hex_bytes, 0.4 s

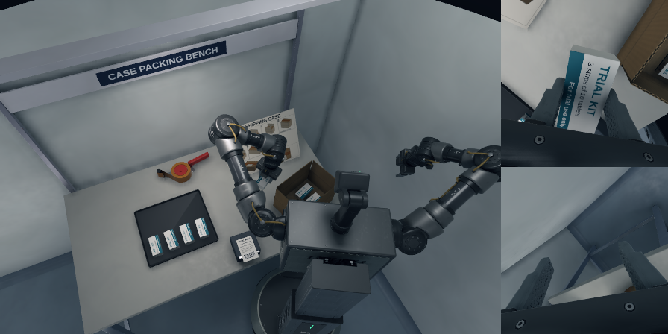R 733 1352 910, 4 93 37, -9 38 -92, 80. L 96 1403 871, -10 99 10, 81 14 -56, 46. Base. Camera 1649, 1 83 55, 100 -2 0

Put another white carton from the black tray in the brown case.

8048008028008008004619CDC5873C8428089CBABD800800800
